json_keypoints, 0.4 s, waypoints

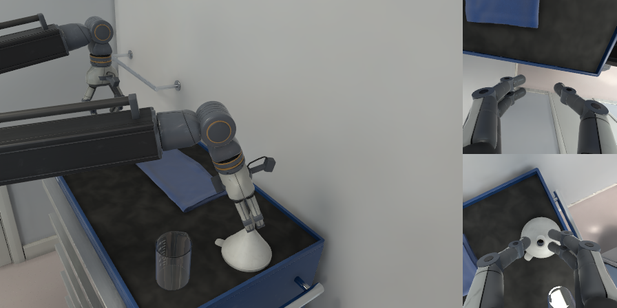R 761 -461 105, 37 -15 -92, -38 -92 -1, 27, tips 0 -23 145, 12 21 146, -12 20 146. L 670 147 120, -1 0 -100, -99 -12 1, 45, tips 0 31 146, 12 -30 147, -12 -30 146. Camera 325 -891 603, 56 66 -50, 80 -60 10
{"right": {"points": [717.3, -443.9, 215.0, 770.2, -439.6, 104.9, 752.4, -483.0, 104.6], "thumb": [0.0, -23.3, 145.1], "index": [11.5, 21.0, 146.4], "middle": [-11.5, 20.4, 146.4]}, "left": {"points": [671.3, 147.7, 240.5, 638.0, 143.1, 120.8, 702.2, 151.2, 120.1], "thumb": [0.0, 31.5, 145.6], "index": [11.5, -30.4, 146.7], "middle": [-11.5, -30.3, 146.4]}}

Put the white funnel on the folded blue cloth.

{"right": {"points": [717.4, -443.1, 213.6, 767.8, -445.2, 103.5, 755.2, -476.0, 103.3], "thumb": [0.0, -16.8, 145.1], "index": [11.5, 13.0, 146.4], "middle": [-11.5, 12.4, 146.4]}, "left": {"points": [671.4, 148.0, 240.4, 637.9, 143.3, 120.8, 702.5, 151.5, 120.0], "thumb": [0.0, 31.2, 144.9], "index": [11.5, -30.3, 146.7], "middle": [-11.5, -31.0, 147.0]}}
